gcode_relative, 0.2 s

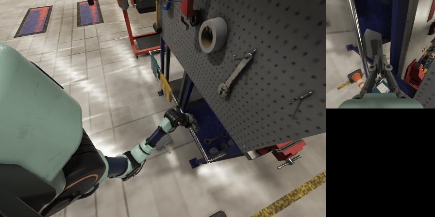R 239 404 894, 48 47 -74, 53 52 67, 3. Base. Head 113 60. Camera 174 61 1559, -20 46 -87, 92 40 0

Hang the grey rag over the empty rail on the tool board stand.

G91 G1 X-13.1 Y-12.5 Z-25.9 A2.4 B-2.6 C-0.3 S0.0
